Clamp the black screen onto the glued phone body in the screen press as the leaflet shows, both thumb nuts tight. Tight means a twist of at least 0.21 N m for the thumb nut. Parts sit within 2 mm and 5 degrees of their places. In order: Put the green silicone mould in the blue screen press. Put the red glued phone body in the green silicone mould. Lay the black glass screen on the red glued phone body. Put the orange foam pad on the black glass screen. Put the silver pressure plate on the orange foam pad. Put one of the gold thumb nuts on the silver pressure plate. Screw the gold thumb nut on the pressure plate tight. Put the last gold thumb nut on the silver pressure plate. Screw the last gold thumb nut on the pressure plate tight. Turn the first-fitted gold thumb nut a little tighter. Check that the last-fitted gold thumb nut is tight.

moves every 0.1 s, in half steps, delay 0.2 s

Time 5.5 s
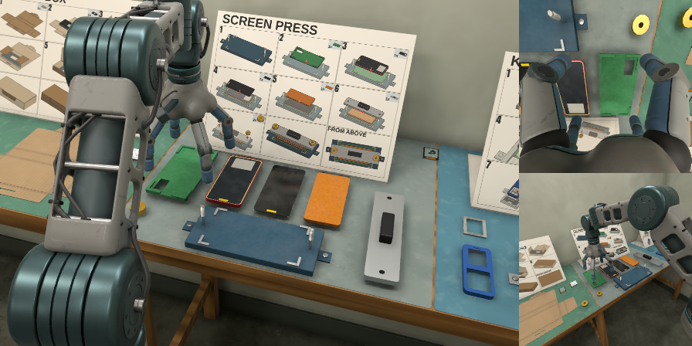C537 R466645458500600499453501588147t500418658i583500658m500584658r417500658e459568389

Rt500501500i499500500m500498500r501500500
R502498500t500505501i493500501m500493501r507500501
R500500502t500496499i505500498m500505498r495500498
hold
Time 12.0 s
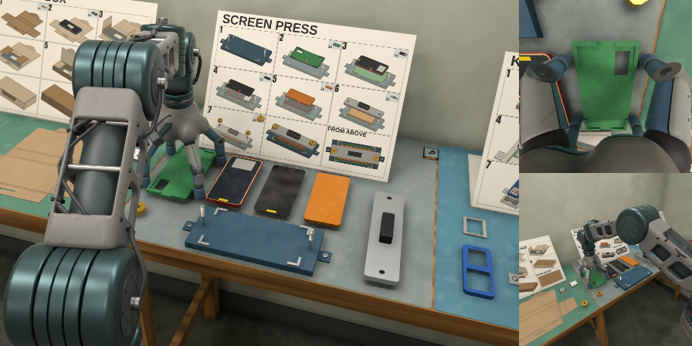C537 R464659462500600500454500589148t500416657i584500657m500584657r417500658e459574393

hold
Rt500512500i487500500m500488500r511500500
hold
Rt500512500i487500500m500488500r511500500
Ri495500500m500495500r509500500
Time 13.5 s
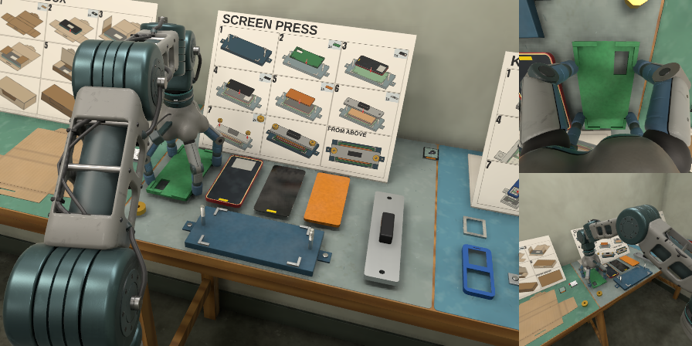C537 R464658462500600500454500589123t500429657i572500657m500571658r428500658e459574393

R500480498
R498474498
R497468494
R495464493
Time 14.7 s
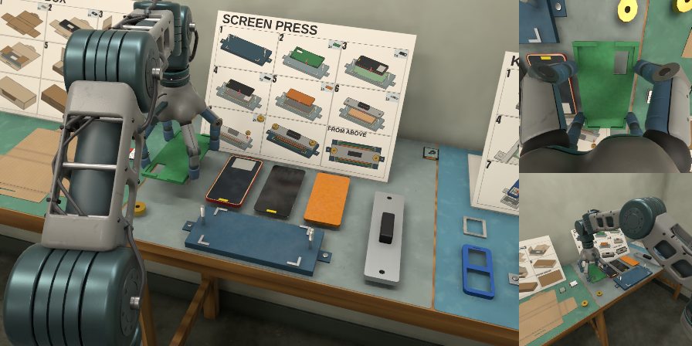C537 R464647460500600500457500590123t500429657i572500657m500571658r428500658e458569389

R519476476500528500500
R520482472500530500500
R522486468500530500500
R526488467500530502500m501480500
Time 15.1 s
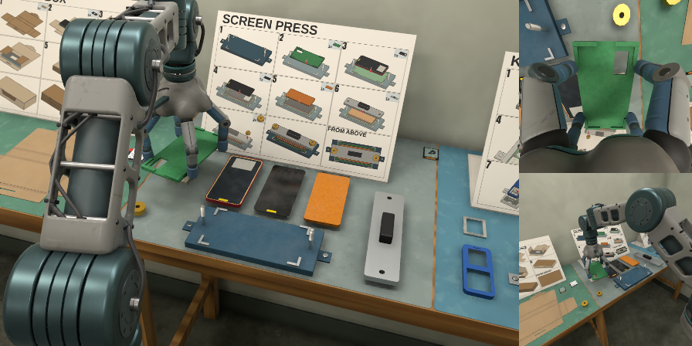C537 R468642455500600500478500597123t500429657i572500657m500571658r428500658e460563384

R530490468500530502500
R533492462498530500500m501480500
R536494456498532500500m501480500
R540494453500532500500m501480500
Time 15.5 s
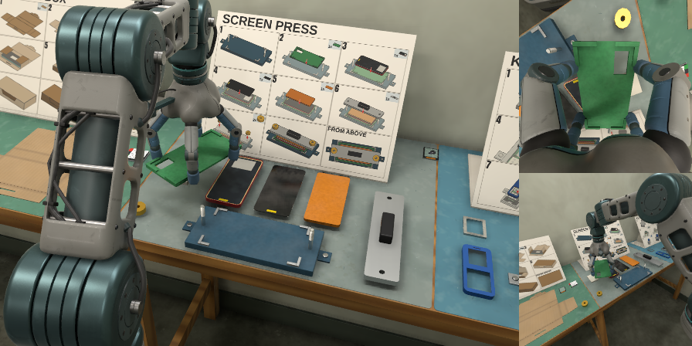C537 R474640448500600500500500600123t500429657i572500657m500571658r428500658e462558378

R544494451500532500500m501480500e506476467
R540494451498532500500m501480500
R534496452498532500500m501480500
R538498454500532500500m502480500
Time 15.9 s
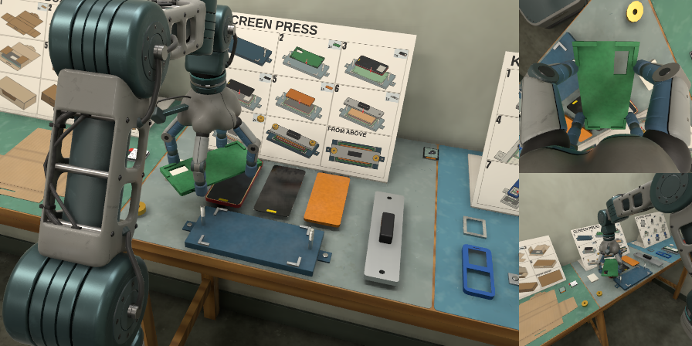C537 R482639437500600500525500597123t500429657i572500657m500571658r428500658e464553370

R540498457500532500500m502480500
R535500460498530500500m502480500
R535500462498532500500m502480500
R535502460498532500500i479499500m502480500
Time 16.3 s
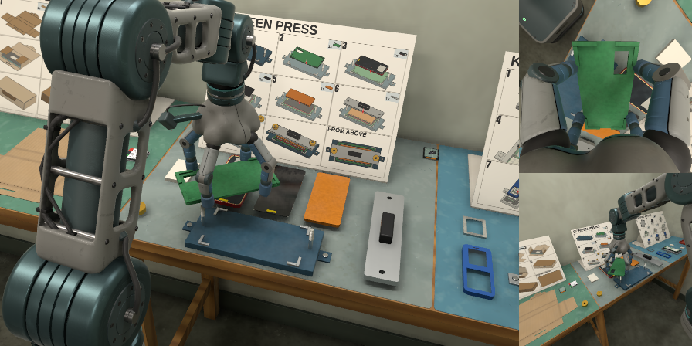C537 R490639428500600500547500588123t500429657i572500657m500571658r428500658e466550364

R533502458500532500500i479499500m502480500
R531504460500532500500i479499500m502480500
R529504463500532500500i479499500m502480500
R524504469498530500500i479499500m502480500
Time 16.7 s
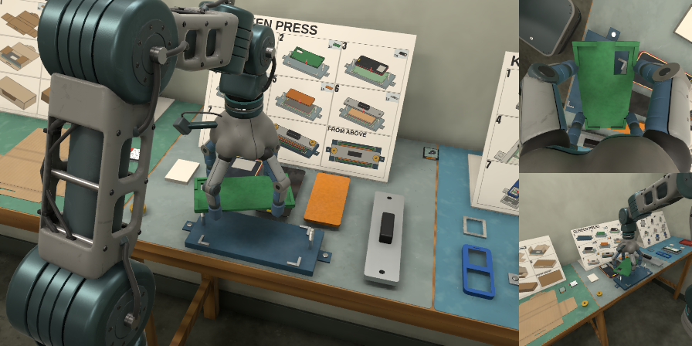C537 R498640418500600500569500572123t500429657i572500657m500571658r428500658e467548359

R521506478498528500500i479499500m502480500
R514512488500526500500i479499500m502480500
R505516495500524500500i479499500m502480500
R500524498500520500500i479499500m502480500
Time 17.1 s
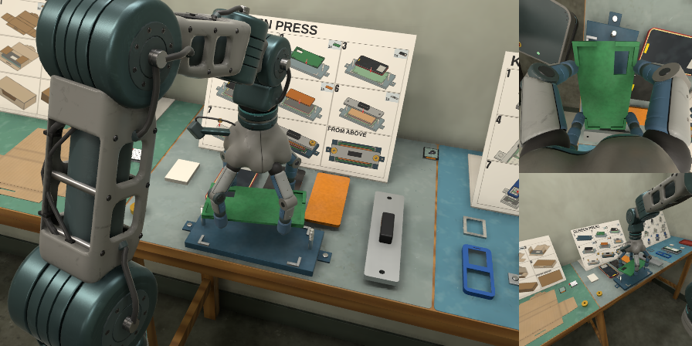C537 R502641414500600500581500558123t500429657i572500657m500571658r428500658e468547357

R498532502500516500500i479499500m502480500
R500534502i479499500m502480500
R500532502i479499500m502480500
R500530500i479499500m502480500
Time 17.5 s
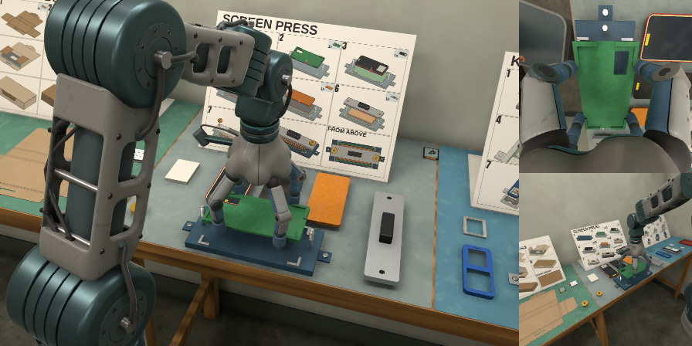C537 R502648414500600500588500548123t500429657i572500657m500571658r428500658e469548360

R500530498i479499500m502480500
R500518498i479499500m502480500
R500504500i479499500m502480500
Ri479499500m503480500
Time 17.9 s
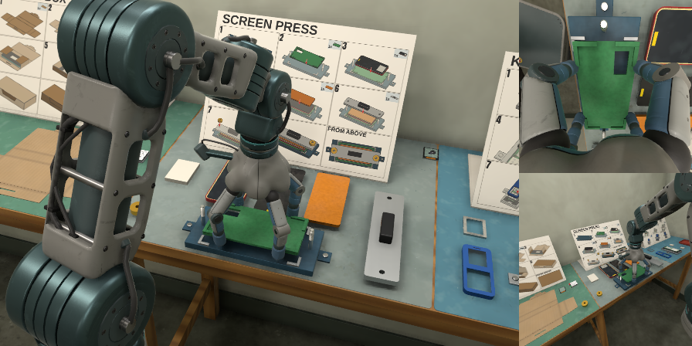C537 R502654414500600500587500548123t500429657i572500657m500571658r428500658e471550362

Ri479499500m503480500
R500500500i479499500m503480500
R498506498500502500500i479499500m503480500
R499510496i479499500m503480500
R498510498i479499500m503480500
